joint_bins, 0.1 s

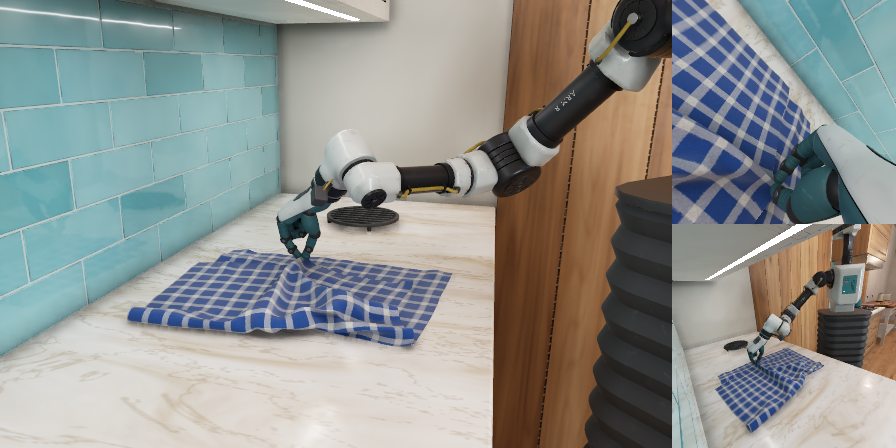R joints 1 44 93 7 -80 50, 389 -577 36, -19 -16 -97, 64 -77 0, 0, tips 16 40 123, 18 55 124, 7 45 63, -11 43 56, -22 42 51. Torso joints 459. Camera 825 321 376, -47 -84 -27, -87 49 0

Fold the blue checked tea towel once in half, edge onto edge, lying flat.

128 128 128 128 128 128 0 128 128 128 128 128 128 128 128 128 128 128 128 128 128 128 128
